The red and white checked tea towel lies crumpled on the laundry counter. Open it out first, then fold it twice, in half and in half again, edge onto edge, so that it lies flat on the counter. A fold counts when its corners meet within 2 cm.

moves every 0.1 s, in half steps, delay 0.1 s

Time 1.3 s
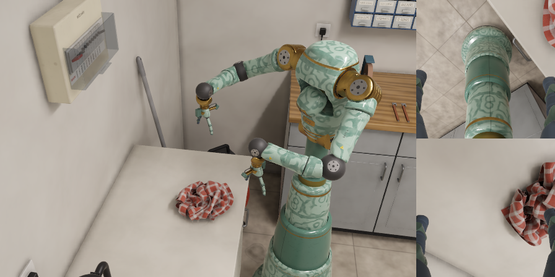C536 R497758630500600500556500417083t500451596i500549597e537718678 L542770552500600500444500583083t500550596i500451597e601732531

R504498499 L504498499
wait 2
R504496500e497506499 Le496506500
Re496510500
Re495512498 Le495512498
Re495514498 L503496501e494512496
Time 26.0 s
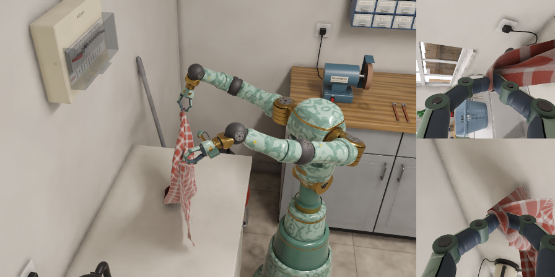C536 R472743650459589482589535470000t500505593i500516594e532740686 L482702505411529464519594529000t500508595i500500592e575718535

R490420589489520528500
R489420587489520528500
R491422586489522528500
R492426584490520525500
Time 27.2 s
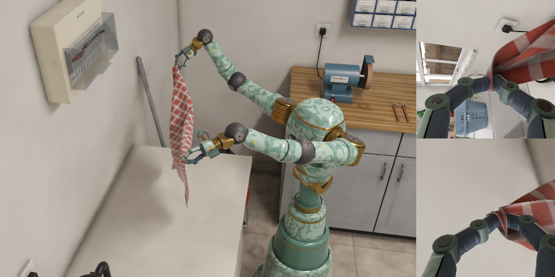C536 R466712685425565488558556441000t500505593i500515594e534736688 L482702505411529464519594529000t500508595i500500592e575718535

hold
hold
hold
hold
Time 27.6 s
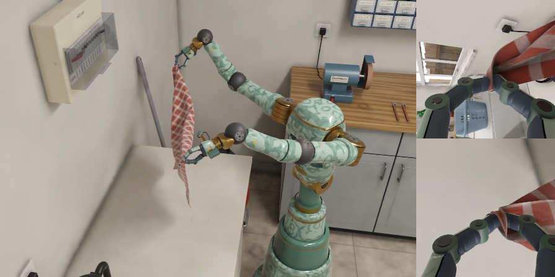C536 R466712685425565488558556441000t500505593i500515594e534736688 L482702505411529464519594529000t500508595i500500592e575718535

hold
hold
hold
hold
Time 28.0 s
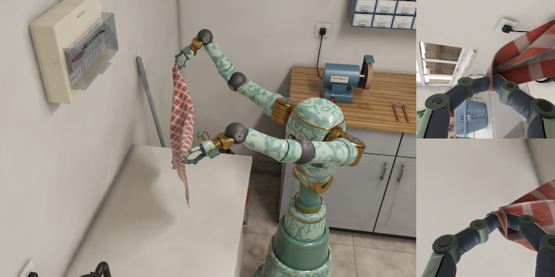C536 R466712685425565488558556441000t500505593i500515594e534736688 L482702505411529464519594529000t500508595i500500592e575718535

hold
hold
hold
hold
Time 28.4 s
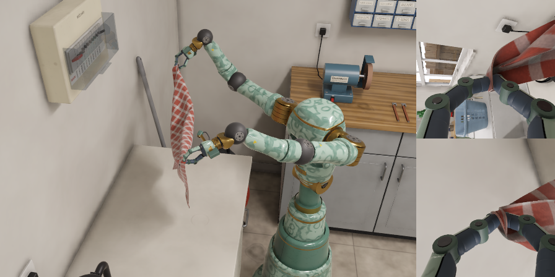C536 R466712685425565488558556441000t500505593i500515594e534736688 L482702505411529464519594529000t500508595i500500592e575718535

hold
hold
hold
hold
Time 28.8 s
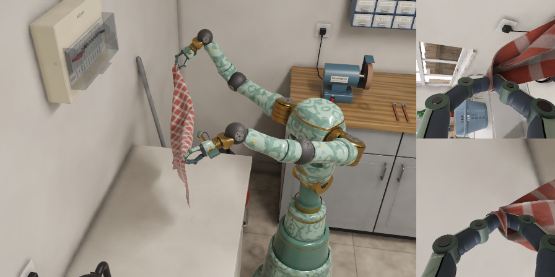C536 R466712685425565488558556441000t500505593i500515594e534736688 L482702505411529464519594529000t500508595i500500592e575718535

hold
R504518500502500495500 L507520502504500494500
R506540498504500488500 L509544501511498483500
R508560497506500483500 L510566498515496477500
R510574498508500480500 L513578500517494472500
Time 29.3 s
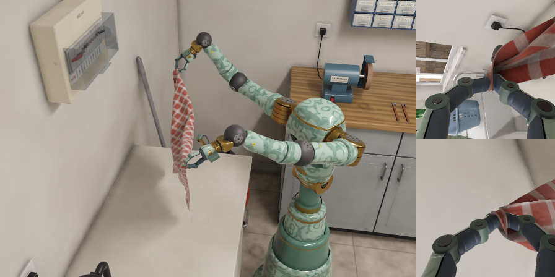C536 R466718685429569489561554442000t500505593i500515594e536737690 L482709505414538465526590534000t500508595i500500592e575720535

R521580492507500478500 L516570498517494472500
R534580488507498478500e537514531 L522556501516496475500
R549584482509492471500 L528544500514498476500
R557588477508488463500 L533538498514498474500
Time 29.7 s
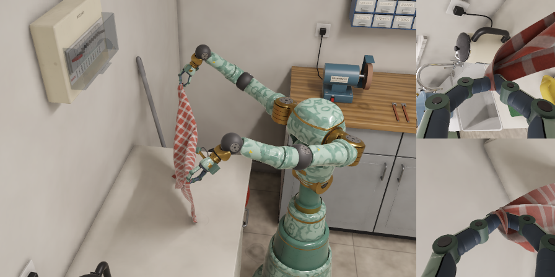C536 R470734684439579493569548445000t500505593i500515594e544740696 L484722505424556467540580545000t500508596i500500592e574723534

R563590475509488460500 L535532498512498474500
R567588473508488463500 L534528500511498477500
R569588473508488463500e526508514 L536526500513498478500
R569588473508488463500 L537524501513498478500
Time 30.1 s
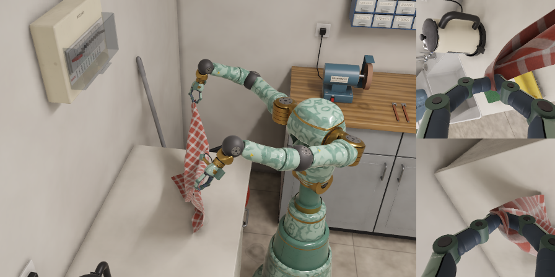C536 R485757678467594494585527456000t500505593i500515594e552741701 L491731505438574473555565553000t500508596i500500592e574724533

R568586471507488466500 L537522501511498477500i500530464
R570586470507488466500 L535520502511498477500
R572586469503488469500 L537518501509500479500
R572584469500488472500 L537516503508500482500
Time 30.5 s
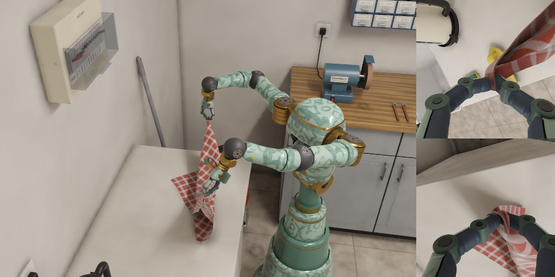C536 R500776671494600498593505465000t500505593i500515594e557742703 L498736505452585479564550559000t500509596i500500592e574723533

R575582466499490473500 L539514503508500482500
R574582464497490474500e497502499 L537512503510502481500
R574582464497490474500e490508497 L537512503510502481500
R574580464499490475500 L538510505508502482500e510500488
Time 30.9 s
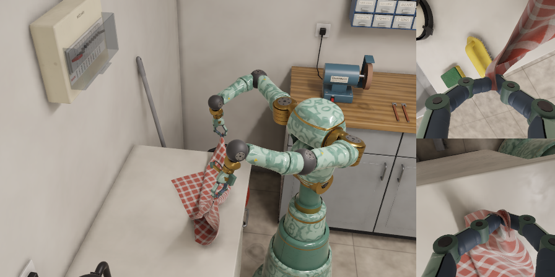C536 R514792665512599497595488471000t500505593i500515594e560741703 L504739506463592485570538561000t500509596i500500591e576725530

R572576465499490475500 L538510505509502484500e513500484
R569572468498492477500 L536510504507502485500
R555556476498494482500 L527508503506502487500
R536536482498496488500 L520504501505502492500
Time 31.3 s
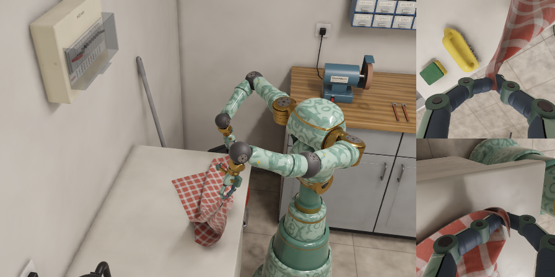C536 R531811657532595497592468479000t500506593i500515594e555742702 L512742507476597491575524562000t500509596i500501591e579725526

R518518491500498494500 L513502501
Ri500460463 Li500530465
hold
hold
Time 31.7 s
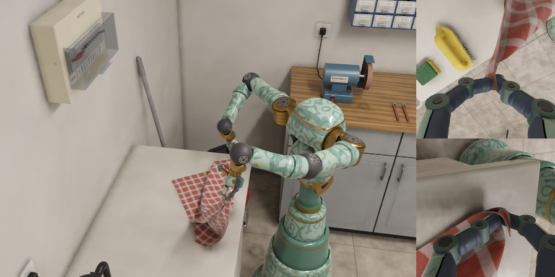C536 R534815655536593497591464480000t500506593i500516595e552743700 L514742507479597493576521562000t500509596i500501591e579725525

hold
L504498500
L509498501
R501500497
hold
R502498499
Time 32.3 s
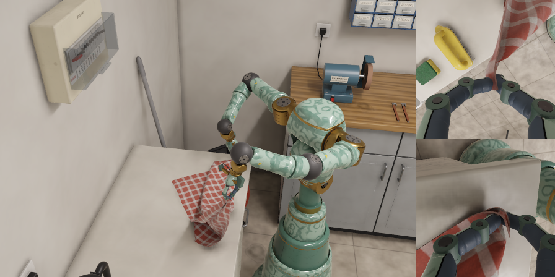C536 R534815655536593497591464480000t500506593i500516595e551743700 L514742507479597493576521562000t500509596i500501591e580726525

hold
Rt500524473i500460464
Rt500515485i500466477
Rt500496499i500486496
Rt500472504i500506502
Rt500470503i500511502
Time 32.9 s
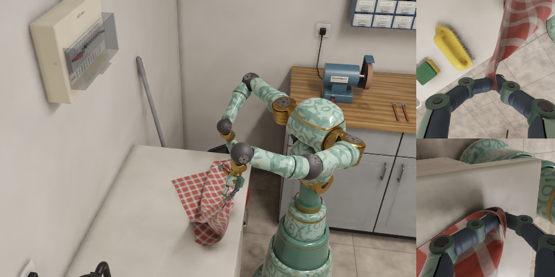C536 R534815655536593497591464480000t500503593i500514595e551743700 L514742507479597493576521562000t500509596i500501591e580726525

Rt500473501i500514502
Rt500490500i500508501
Rt500498500i500503500
R503496501
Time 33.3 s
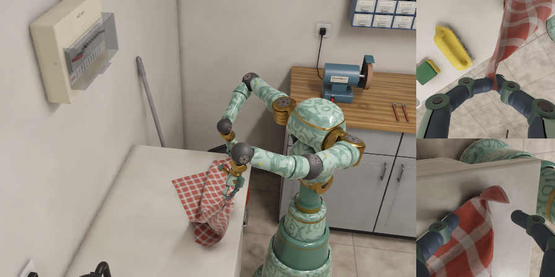C536 R534815655536593497591464480039t500475596i500524597e551743700 L514742507479597493576521562000t500509596i500501591e580726525

R503478501
R499456498500498500500
R483444487499490503500
R463442475496480506500t500501500
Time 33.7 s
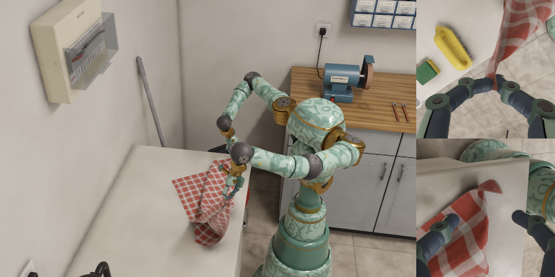C536 R533809655536593497592464481039t500475596i500525597e553742701 L514742507479597493576521562000t500509596i500501591e580726525

R446450464493464509500
R435462458492448512500
R424468451490442512500
R417472448490440512500
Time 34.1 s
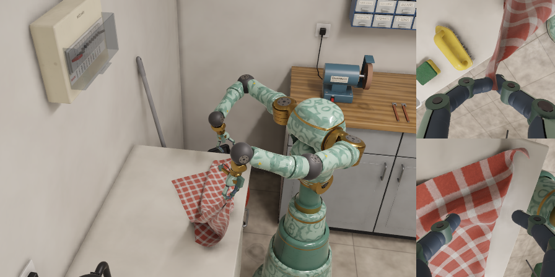C536 R520799647529596502595471512038t500475596i500525597e546744697 L514742507479597493576521562000t500509596i500501591e580726525

R414478446490440514500
R414484446490440514500
R412496445490442514500e437502434
R408508442490444514500
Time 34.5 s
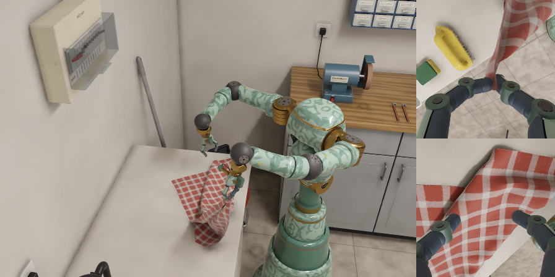C536 R502795637519598505584481550038t500476596i500525597e531746686 L514742507479597493576521562000t500509596i500501591e580726525

R406518441490444514500
R406528443490444512500
R410532446490448512500
R417530449492452512500
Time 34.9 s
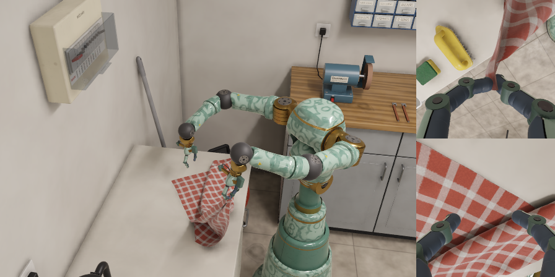C536 R479800623507600503554494584038t500476596i500525597e520748670 L514742507479597493576521562000t500509596i500501591e580726525

R439524461493462509500
R459516475496474508500
R481506488498488505500
hold
